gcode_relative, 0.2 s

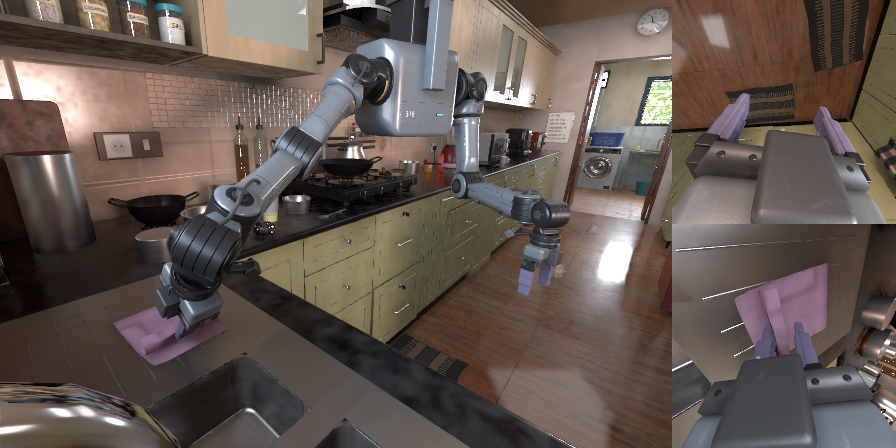R 316 -780 939, -57 -19 -80, -76 -25 60, 29. L 453 101 828, 0 0 -100, 0 -100 0, 94. Base. Camera 846 -799 1260, -81 50 -30, 52 85 1

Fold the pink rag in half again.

T1 G91 G1 X8.4 Y2.7 Z2.8 A0.8 B-2.2 C0.0 S29.5
